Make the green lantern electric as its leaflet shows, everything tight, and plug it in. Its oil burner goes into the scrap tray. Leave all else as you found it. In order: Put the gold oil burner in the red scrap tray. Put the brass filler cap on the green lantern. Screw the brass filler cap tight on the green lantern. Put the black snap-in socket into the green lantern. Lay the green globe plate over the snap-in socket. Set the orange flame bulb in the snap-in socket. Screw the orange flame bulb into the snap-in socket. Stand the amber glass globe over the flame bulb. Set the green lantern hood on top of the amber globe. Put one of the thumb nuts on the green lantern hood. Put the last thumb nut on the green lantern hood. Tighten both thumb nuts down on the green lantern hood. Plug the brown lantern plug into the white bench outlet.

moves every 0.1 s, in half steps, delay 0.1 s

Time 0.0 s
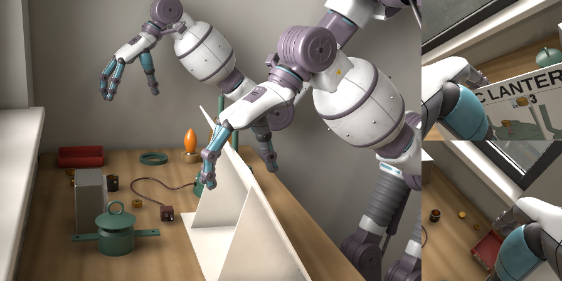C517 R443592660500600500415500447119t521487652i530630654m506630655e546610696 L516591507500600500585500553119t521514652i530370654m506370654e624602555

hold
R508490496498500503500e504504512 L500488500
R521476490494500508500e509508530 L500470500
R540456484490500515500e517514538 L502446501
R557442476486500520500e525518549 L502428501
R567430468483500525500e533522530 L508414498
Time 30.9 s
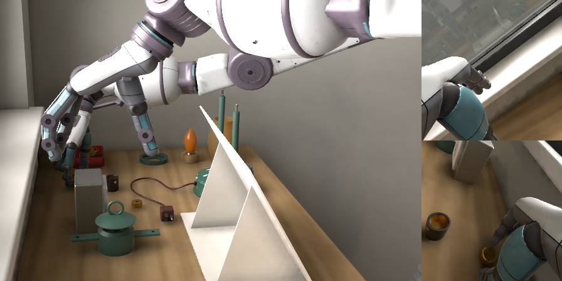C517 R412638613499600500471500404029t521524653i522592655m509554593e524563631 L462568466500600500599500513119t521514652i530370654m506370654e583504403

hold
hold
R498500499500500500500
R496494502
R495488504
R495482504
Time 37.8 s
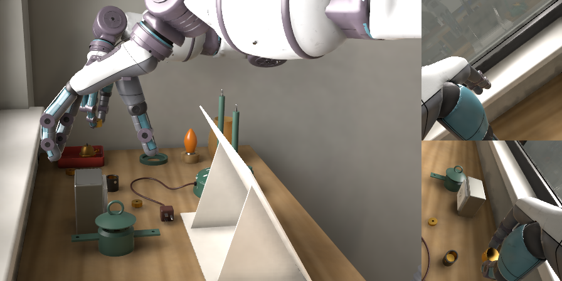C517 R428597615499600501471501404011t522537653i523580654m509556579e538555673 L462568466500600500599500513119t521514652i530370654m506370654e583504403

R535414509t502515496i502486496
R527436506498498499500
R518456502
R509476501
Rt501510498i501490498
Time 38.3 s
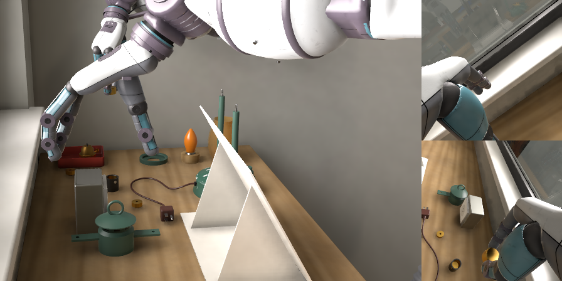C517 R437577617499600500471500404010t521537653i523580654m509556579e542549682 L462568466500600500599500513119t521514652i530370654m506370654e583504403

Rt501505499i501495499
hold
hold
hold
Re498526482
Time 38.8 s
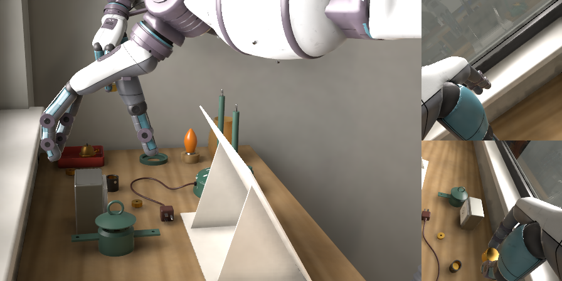C517 R437576617500600500471500404011t522537653i523581655m509556579e542549682 L462568466500600500599500513119t521514652i530370654m506370654e583504403

Re496546466
Rt501507498i501493498e495554458
Rt501508498i501491498e493548457
R500500500501500498500t501510497i501490497e493548454
R500500500t501512497i501488497e490546450
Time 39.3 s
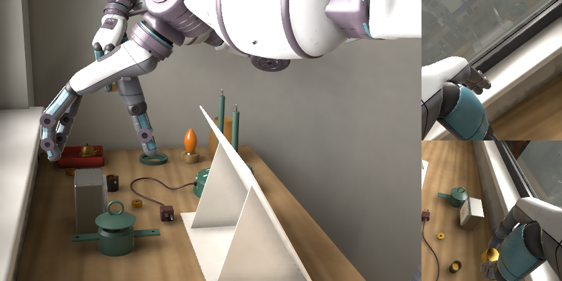C517 R437576617500600499471499404011t522537653i523580655m509556579e541558675 L462568466500600500599500513119t521514652i530370654m506370654e583504403

Rt502513497i502487497e490544447
Rt502515496i502485496e492540444
Re491536446
Rt502515496
hold
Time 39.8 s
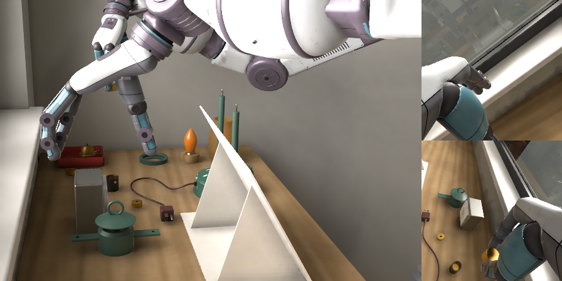C517 R437576617500600499471499404010t522537653i523580655m509556579e539569662 L462567466499600500599501513119t521514652i530370654m506370654e583504403

Rt501513497i502486497
Rt501508498i501491498
Rt501506499i501493499
Ri501493498
R509502497
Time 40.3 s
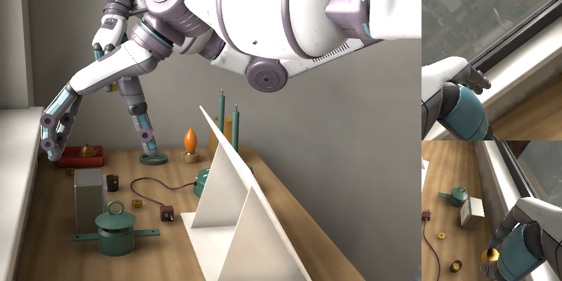C517 R437576617500600500471500404011t522537653i523580655m509556579e538570660 L462568466500600500599500513119t521514652i530370654m506370654e583504403

R528504495
R553506493500502500500e535538512
R577508490
R596510488497502501500t501509498i501492498
R607512485497498501500t501511497i501490497e572546551
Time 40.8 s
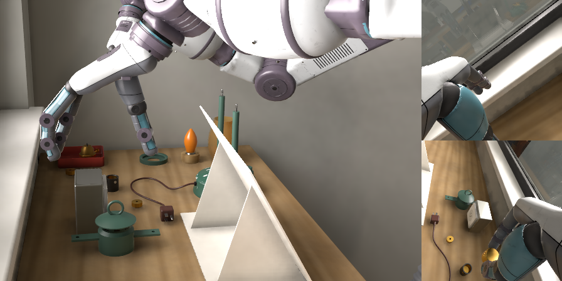C517 R449577615500600500470500405011t522536653i523580655m509556579e545576663 L462567466499600500599501513119t521514652i530370654m506370654e583504403

R613510487498496499500t501512497i502489497e575530568
R616510487497494498500t501514496i502487496e575524563
R616512489497492498500t501515496i502485496e577530547
R615514494497488498500t502516496e576532537
R616518499497486498500e579532537
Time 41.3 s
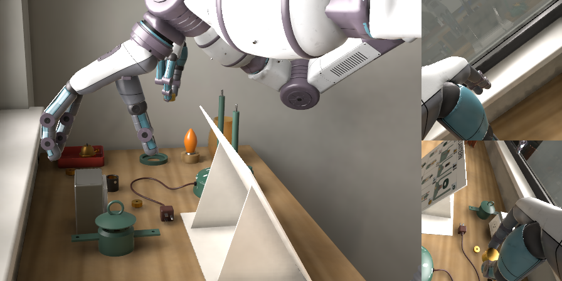C517 R478580612498600499474498403010t522537653i523580655m509556579e564586677 L462567466499600500599501513119t521514652i530370654m506370654e583504403

R614522503497486498500e583530535
R612530506497486498500
R609534511498486496500
R606546512498486496500
R599556511499486497500e597524525
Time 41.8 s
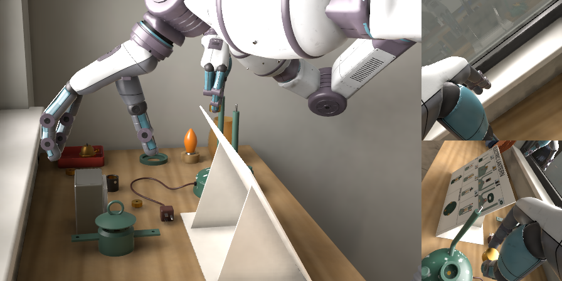C517 R506587613499600497486496401010t522538653i523580655m509556579e586593686 L462568466500600500599500513119t521514652i530370654m506370654e583504403

R587570511502486497500e594524515
R572584508502484497500e586522508
R553592504504484498500e570516504
R532592500504484498500t501513496i502486496e544514499
R514580497506486499500t501511497i502488497e525510495
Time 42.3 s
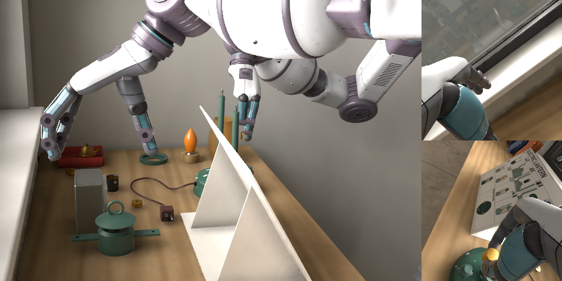C517 R525607615499600498498498400010t522538653i523580655m509556579e609598690 L462568466499600500599501513119t521514652i530370654m506370654e583504403

R502560497t501512496i502486496
R498538499t501514496i502485496
R500518500t502515496i503484495
Rt502510498i502489497
Rt501506499i501493498
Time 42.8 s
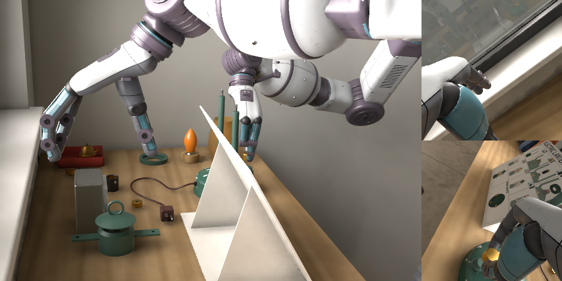C517 R525618615500600500503500400010t522537653i524580655m509556579e613600689 L462568466500600500599500513119t521514652i530370654m506370654e583504403

hold
hold
R501504503i501494499
R502508504499498502500
R504512505
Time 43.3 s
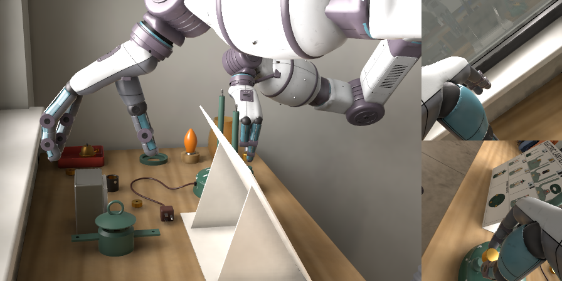C517 R526618615500600500503500400011t522536653i523580655m509556579e613600689 L462568466500600500599500513119t521514652i530370654m506370654e583504403

R504516505498500503500
R502522504
R502524501
R502520501
R500514500
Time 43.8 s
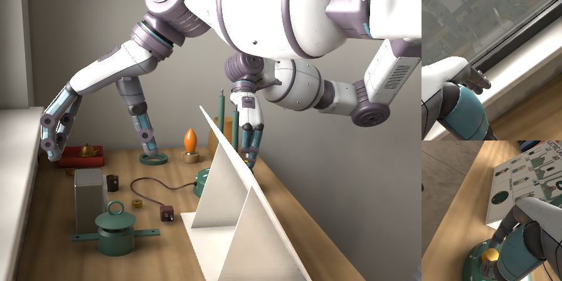C517 R526623616498600499504499400011t522537653i523581655m509556579e617601688 L462568466500600500599500513119t521514652i530370654m506370654e583504403

R500510500
R498508499t501507498i501492498
hold
R500500500500502500500
R500500500500524500500t501508498i501491498e530514489
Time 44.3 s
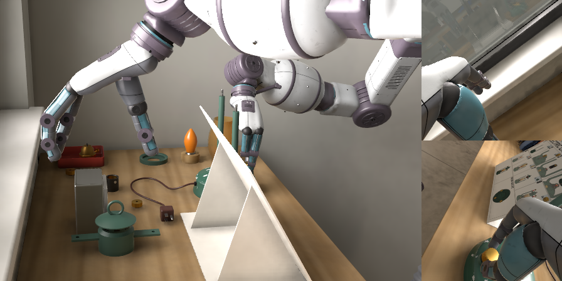C517 R526625615498600499504499400011t522537653i523580655m509556579e618601688 L462568466500600500599500513119t521514652i530370654m506370654e583504403

R500500500500550500500t500507498i500493498e557526476
R502502501500566500500e573532467
R502500501501566503500t500508498i501491498e571530464
R500500500501544503500t501509498i502489497
R500500500501520503500t501511498i502487497
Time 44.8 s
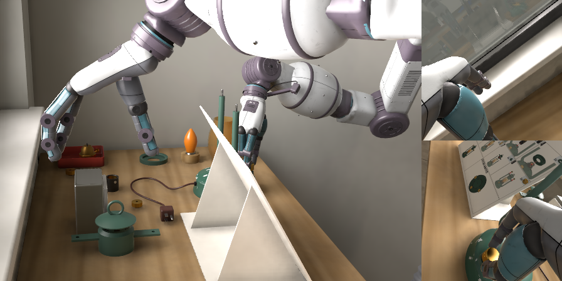C517 R526625615498600499460498408011t522537653i523581655m509556579e630607682 L462568466499600500599500513119t521514652i530370654m506370654e583504403

Rt502513497i502486496
Rt501512497i501488497
Rt501509498i501490498
Rt501505499i501494499
Rt500501500i500499500
R498502499503490502500t500499500i500500499
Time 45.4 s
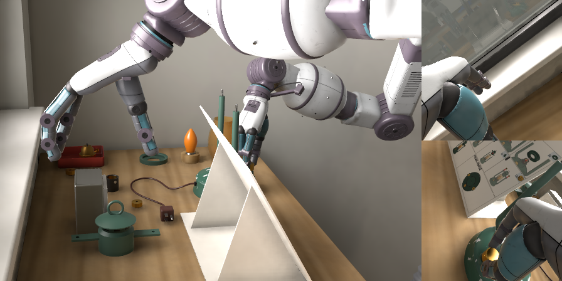C517 R526625615497600499456498410011t522537653i523581655m509556579e633608680 L462567466500600500599500513119t521514652i530370654m506370654e583504403

R498502496506470509500
R501502496509450516500t500499500i500501500
R501500498505442521500e476472535
R503500499503440521500t499497499i500505500e481474531
R503500502500438522500t499494499m500499506e483474529
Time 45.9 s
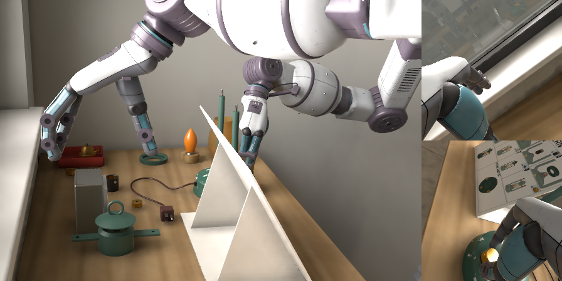C517 R526625615487599502484500401015t523534654i523582655m509556579e629604686 L462567466500600500599500513119t521514652i530370654m506370654e583504403

R505502503497436522500t498494500m500500507e479472531
R504502505495434521500t499497500i499501500m500500507e476474528
R503502507494432520500m500500507e470476523
R500498507489428519500t500501500m500499506e462476520
R500502507487426515500m500500503e455480516
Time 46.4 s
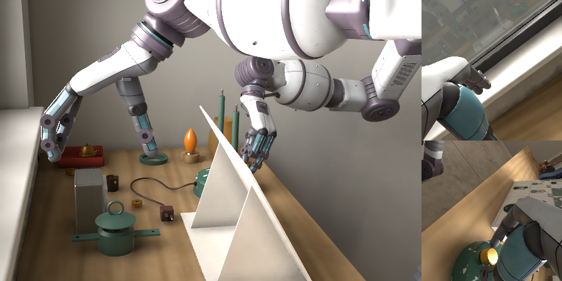C517 R526625615470595487540500408022t521529653i522587654m509555587e624597693 L462567466499600500599501513119t521514652i530370654m506370654e583504403

R497502508487424515500m500500503e444482511
R497502505488436511500
R498502503494464505500
R499500502497488501500
hold
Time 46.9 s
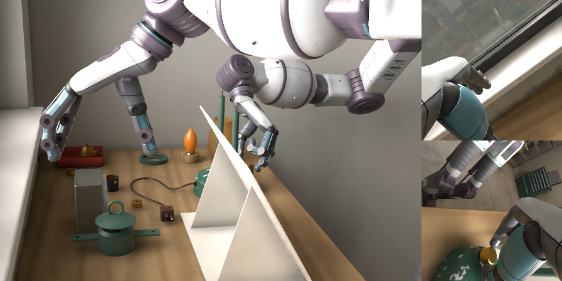C517 R526626616473588461582500442021t521529653i522587655m509554592e614593696 L461568466500600500599500513119t521514652i530370654m506370654e583504403

hold
Rt500501500
Rt500504500i501496500
Rt500508500i501493500
Rt500510500i501490500
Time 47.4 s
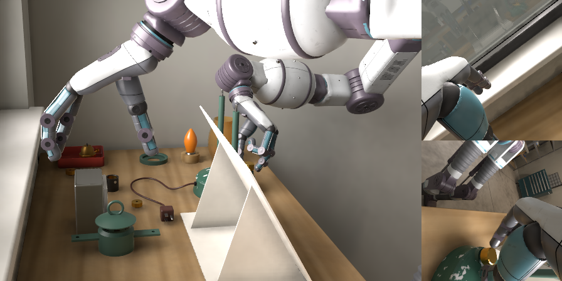C517 R526626616474588461582499443019t522530653i522586655m509554593e613593696 L462568466500600500599500513119t521514652i530370654m506370654e583504403

Rt500504499i500496499
Rt501511497i501490497m500500497
Rt502519494i503482494m500499496
Rt502521494i503481494
R501498498500504500500t502522493i503479493m500500496
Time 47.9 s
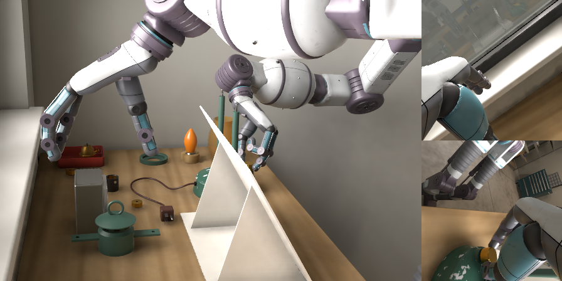C517 R526626616474588461582499443011t522536653i523580654m509554590e613593696 L462568466500600500599500513119t521514652i530370654m506370654e583504403

R504498498502534501500m500500496
R506498495502568501500m500500496e591520491
R509500494500586500500m500500496e617532478
R507500493499588502500e618538462
R506500492499584502500m500500496e609542451
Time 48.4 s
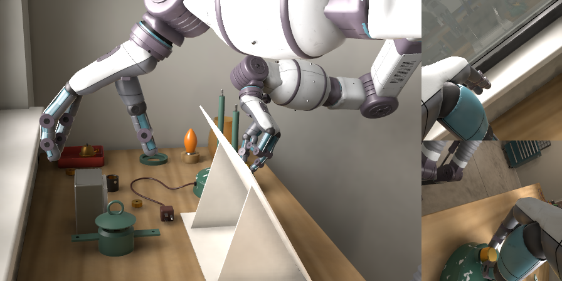C517 R526626616461589474555500417010t522536653i523579654m509554584e627597694 L462567466500600500599500513119t521514652i530370654m506370654e583504403

R504498491499582502500e597546435
R504500491500578500500m500501497e586550423
R502498489502576501500e575554408
R501498491502572501500e563556393
R501498491501570503500e552560381
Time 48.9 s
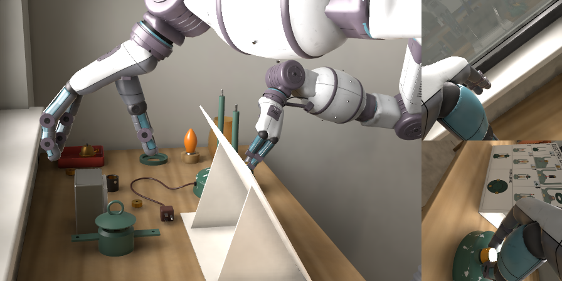C517 R526626615454589505488500401010t521536653i523579654m509555579e649608677 L462567466499600500599501513119t521514652i530370654m506370654e583504403

R498498492501568503500e541558368
R498500492502564501500e529552365
R499498494502542501500e516532402
R501498496502518501500e507514454
hold
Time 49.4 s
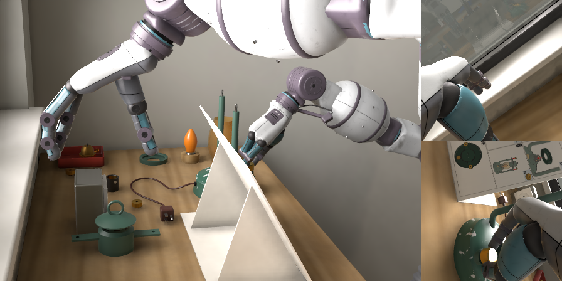C517 R526626615463589528439500421010t521536653i523579654m509555579e658621648 L462567466499600500599501513119t521514652i530370654m506370654e583504403

hold
hold
hold
hold
R502498497
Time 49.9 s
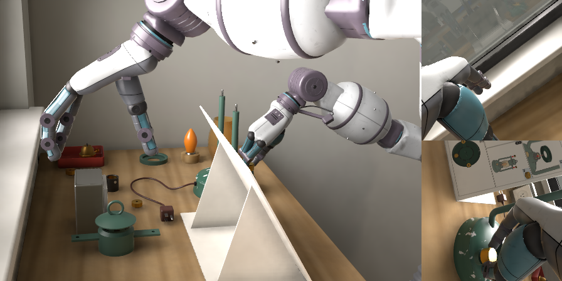C517 R526626615463588529438500422011t521536653i523579654m509555579e659622647 L462567466500600500599500513119t521514652i530370654m506370654e583504403

hold
hold
Rt504522494i503480494m500501499
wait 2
Rt502513497i502489497
R501498498500498500500t500501500i500499500
R503498499500476500500t500499500i500501500
R503500502500450500500
R503500507500436500500t500501499i500501499e466444639
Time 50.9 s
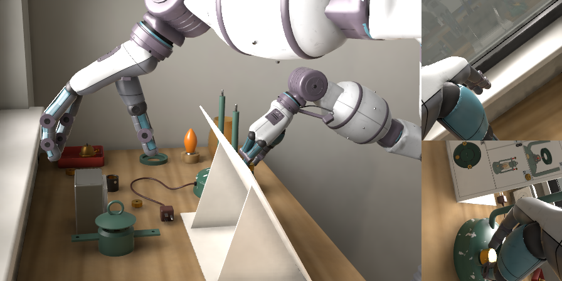C517 R527625614461588527442500418014t521533654i523580655m509556578e658620651 L462568466500600500599500513119t521514652i530370654m506370654e583504403

R502502511498432499500t500501499i500502500e457440631
R500500510498430499500t499498499i499504500e447436621
R499500509498426499500t499497499m500499501e435434610
R496500509498424499500t500498500e423438595
R496502509499422497500t500498500i500501500m500499504e412444580
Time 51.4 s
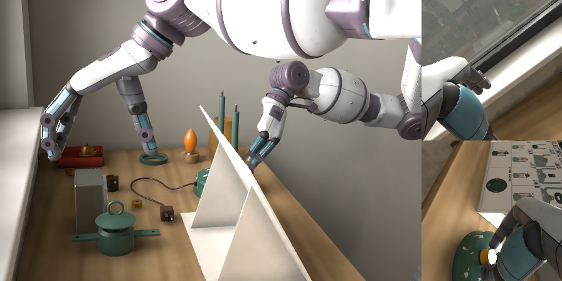C517 R527625614452588501498500400018t521531652i523584654m509556578e648605682 L462567466499600500599501513119t521514652i530370654m506370654e583504403

R495502511499418497500i500502501m500500507e398450564
R493500510499414497500t501499501m500498509e390456548
R492500509499410497500i500502500m499499509e378462533
R493498507499412497500e378468519
R494498505499442497500
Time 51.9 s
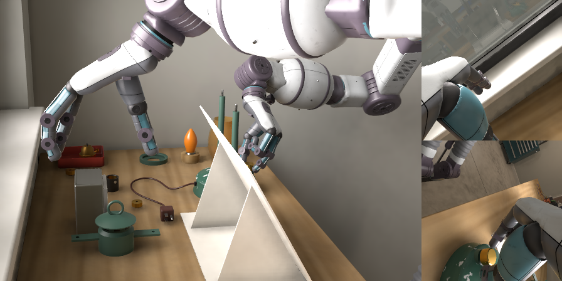C517 R527625615464588470565500424020t521529653i523586655m509553589e623593697 L462567466500600500599500513119t521514652i530370654m506370654e583504403

R496498502501474498500m500501502
hold
R502500501
hold
hold
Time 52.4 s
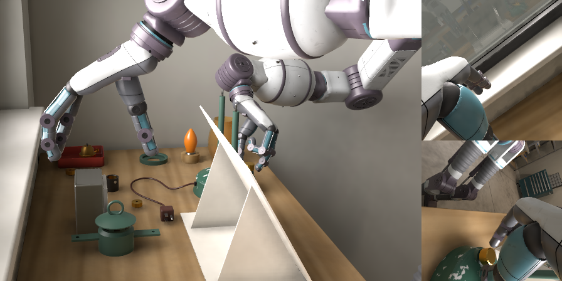C517 R527625616473588461582500443021t522529653i523587654m508554592e613591698 L462567466500600500599500513119t521514652i530370654m506370654e583504403

hold
R497502501
R497502501
hold
hold
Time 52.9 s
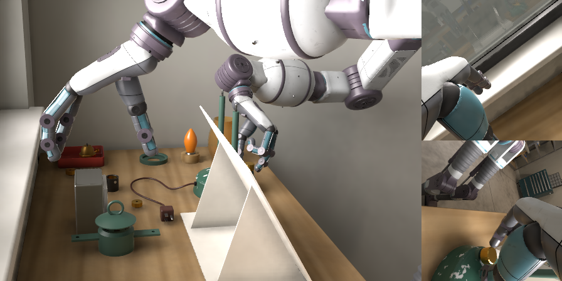C517 R526626616474588462582500443021t522529653i523587654m508554592e612591698 L462568466500600500599500513119t521514652i530370654m506370654e583504403

hold
Rt500504500i500498500
Rt500508500i500494500
Rt500505500i501491501
Rt500505500i501491501
Rt500501500i500499500
Rt501509498i501492497m500500499
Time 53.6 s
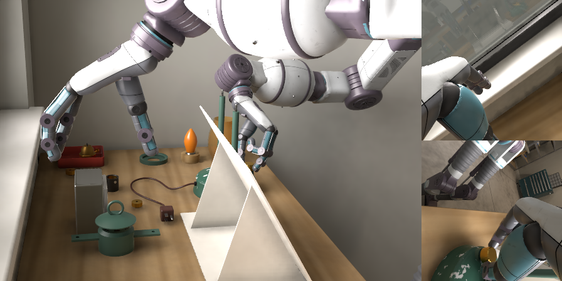C517 R526626616474588461582500443012t522535654i523581656m508554593e612591698 L462568466500600500599500513119t521514652i530370654m506370654e583504403

Rt501518495i502484494m500499496
Rt502524492i504478492
R501500498500520500500m500500496
R505500496500556500500t502523493i504477493m500500496
R509500494500582500500m500500496e610524491
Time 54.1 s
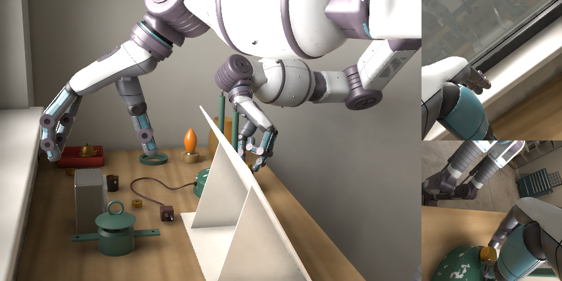C517 R526626615472589463580500440009t522538653i524581655m508554588e614591698 L461568466500600500599500513119t521514652i530370654m506370654e583504403

R507500493499590502500m500500496e619534475
R506500492499586502500e613540458
R504500491501582503500m500500496e602542446
R501500491501578503500e591548434
R501500491501576503500t503524493m500501497e581556417
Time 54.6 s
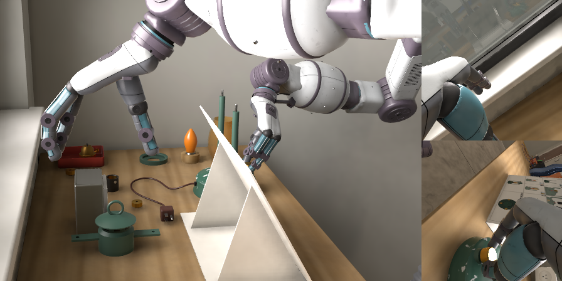C517 R526626615455589491520500402010t521537653i524579655m509554583e640599691 L462567466499600500599501513119t521514652i530370654m506370654e583504403

R501500491499574502500e568564401
R498500492502570501500e556566386
R498500492502568501500t504524492i502479493m500501499e545566373
R496498492502568501500e534562361
R497500493502554501500e524548383
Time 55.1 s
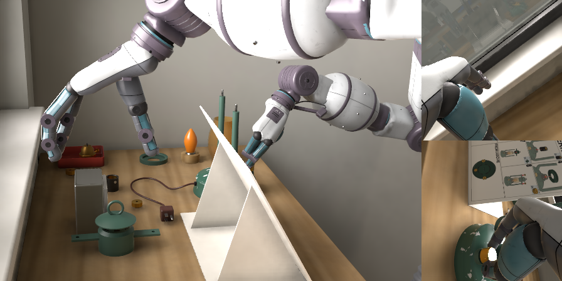C517 R526626615458589519458500409010t521536653i524579655m509555579e655614666 L462567466499600500599501513119t521514652i530370654m506370654e583504403

R498498496502528501500e511524435
hold
hold
hold
hold
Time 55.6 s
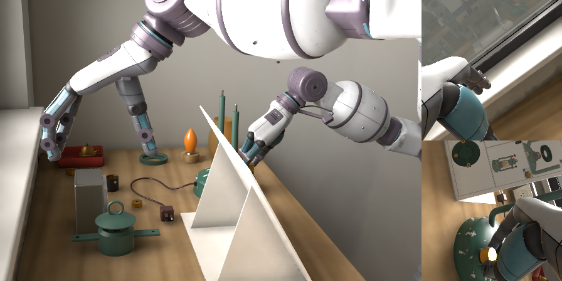C517 R526626615463588529438500422011t522537653i523579655m509556579e658620651 L462567466500600500599500513119t521514652i530370654m506370654e583504403

Re503510468
Re504520437
Re504524420
R499500497e502522419
Re500518418
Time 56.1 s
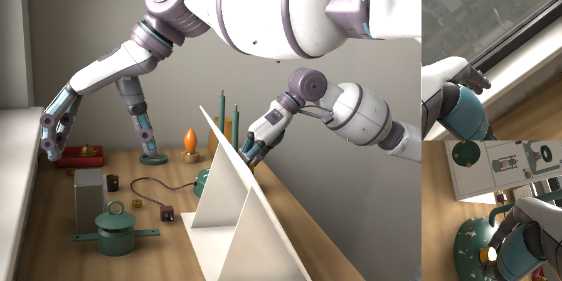C517 R526626615463588529438500422010t522537653i523580655m509556579e659623641 L462568466500600500599500513119t521514652i530370654m506370654e583504403

Re499516417
Re494514416
Re494512421
Re493506447
hold
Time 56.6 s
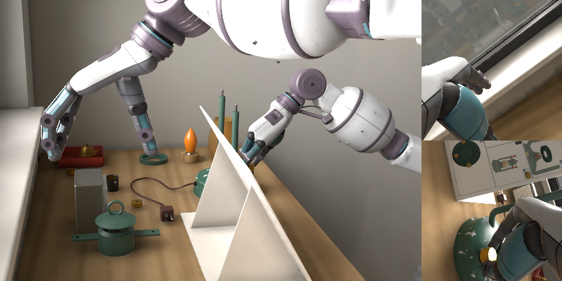C517 R526626615463588529438500422011t522537653i523579655m509556579e658627621 L462568466500600500599500513119t521514652i530370654m506370654e583504403

hold
hold
hold
Rt503521494i503482494e501500513
R500500500500498500500t501509498i501492498e502496536
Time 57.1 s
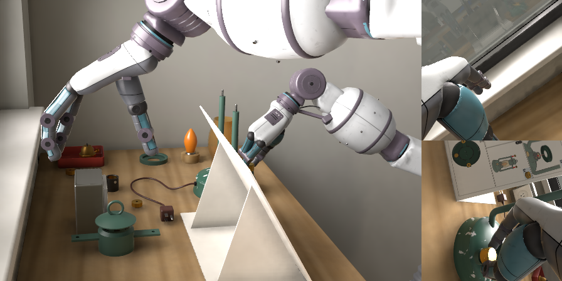C517 R526626614463588529438500422011t522536653i523579655m509556579e658627618 L462567466500600500599500513119t521514652i530370654m506370654e583504403

R500500500500484500500t500499500i500501500e499490584
R502500501500468500500
R502500504500456500500i500501500
R503500507498446499500t500500499i500501500e476478614
R500500507498436499500t500499500i500502500e464472621
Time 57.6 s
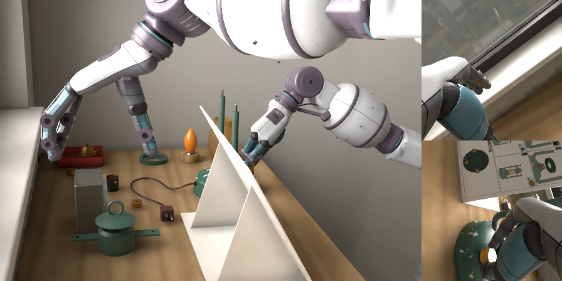C517 R526626614458588523453501412014t522534654i523581655m509556579e657625637 L462568466500600500599500513119t521514652i530370654m506370654e583504403

R499500509498430499500t499494500i499506500m500500502e453466623
R499500509498428499500t499494500m500499507e441462615
R499502509498424499500t499496500i499503500m500500507e431460605
R499502509498422499500t500499500m500500507e419460595
R496500509498418499500t500501500m500500503e404458585
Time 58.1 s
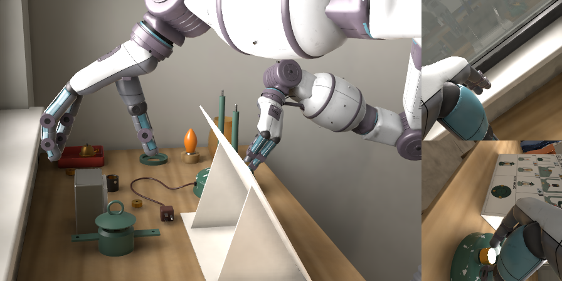C517 R527626615453588495511501401023t521528653i522587655m509555585e645616666 L462568466500600500599500513119t521514652i530370654m506370654e583504403

R494502508499414497500m500500503e393458572
R492500509499410497500m500500503e381456562
R492500509499412497500e382458545
R495500507499442497500m500500502
R496498502499476497500m500500502
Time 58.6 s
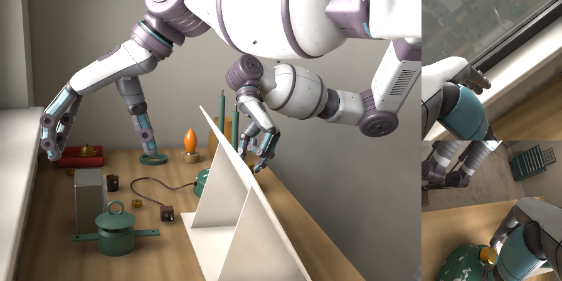C517 R526626616468588464575501434022t521529653i522587655m509555590e620606683 L462568466500600500599500513119t521514652i530370654m506370654e583504403

hold
Rm500500502
hold
hold
Rt500502500i500498500
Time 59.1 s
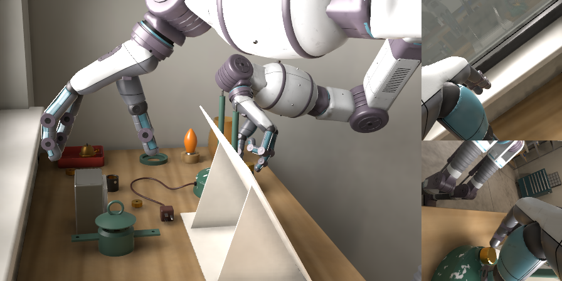C517 R526626616473588461582499443022t521529653i522587655m509555593e615604684 L462567466499600500599501513119t521514652i530370654m506370654e583504403

Rt500505500i501494500
Rt500509500i501491500
Rt500505500i501494500
Rt500504500i500500499
Rt500503499i501494499
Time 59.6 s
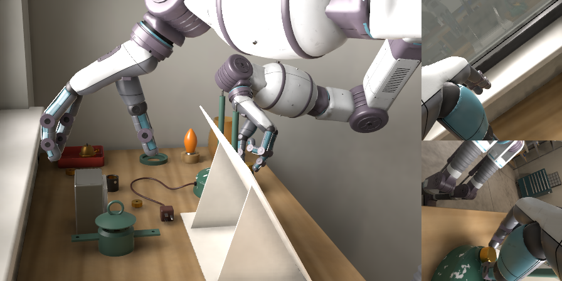C517 R526626616473588461582499443012t522535653i523582655m509555593e615604684 L462568466500600500599500513119t521514652i530370654m506370654e583504403

Rt501512496i502485496m500499497
Rt502520494i504476493m500499496
R502500501500504500500t502522493i504475492e506496509
R503500499502536501500m500500496e544484528
R505500496502570501500m500500496e589498515
R506500495500588500500m500500496e614520481
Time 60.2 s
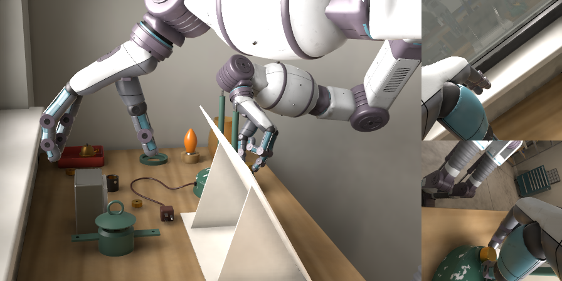C517 R526626615470589464577500436009t522537653i523580655m509554589e618603686 L462568466500600500599500513119t521514652i530370654m506370654e583504403

R506500492499590502500m500500496e616538451
R503500492499586502500e606542437
R503500492499580502500m500500496e597544425
R501500491501576503500e584544412
R500500493501576503500m500501497e573544400
